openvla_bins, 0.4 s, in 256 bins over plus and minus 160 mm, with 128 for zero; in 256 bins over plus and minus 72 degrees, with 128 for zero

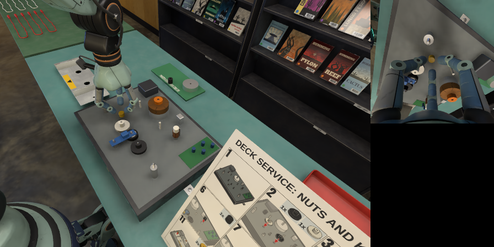R -190 -50 574, -7 66 75, 77 -44 46, 27, tips 0 -21 147, 19 10 146, -19 11 146. Base. Camera 1295, 6 -66 -75

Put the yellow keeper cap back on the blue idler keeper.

128 131 131 128 129 129 49 128 128 128 128 128 128 128 128 128 128 128 128
